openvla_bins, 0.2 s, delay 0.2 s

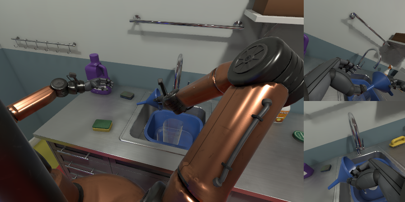R 22 -6 756, -71 12 69, 67 -16 72, 0, tips 13 32 104, 18 43 106, 4 43 104, -10 49 102. L -213 -74 790, 95 30 -11, -26 56 -79, 45, tips 12 -10 104, 18 -68 105, 3 -68 105, -11 -68 102. Camera 1567, 1 -81 -58

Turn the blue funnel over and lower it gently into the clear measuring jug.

135 135 134 134 137 100 0 128 128 128 128 128 128 128 128 128 128 128 128 115 124 120 136 112 150 140 128 128 128 128 128 128 128 128 128 128 128 128
